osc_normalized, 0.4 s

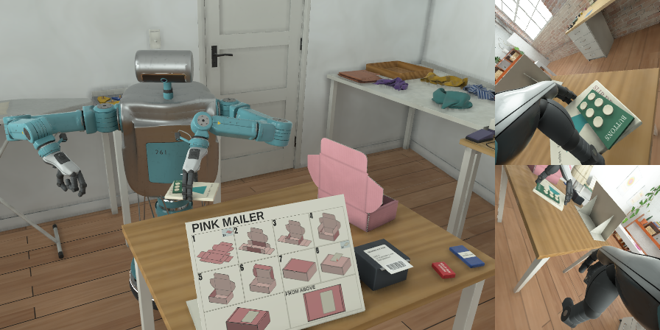R 499 -328 140, 0 0 -100, 70 71 0, 38, tips 16 10 114, 15 82 114, 6 44 74. L 516 44 127, 2 -2 -100, -95 32 -2, 96, tips 15 18 121, 22 -108 123, 4 -108 124. Base. Camera 1840 -54 801, -89 19 -41, 21 98 1

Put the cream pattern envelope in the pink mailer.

[0.000, 0.000, 0.000, 0.000, 0.000, 0.000, 0.21, 0.000, 0.000, 0.000, 0.000, 0.000, 0.000, 0.000, 0.000, 0.000, 0.002, -0.001, -0.003, 0.000, 0.000, 0.000, -1.00, 0.000, 0.000, 0.000, 0.000, 0.000, 0.000, 0.000, 0.000, 0.000, -0.061, 0.117, -0.028]
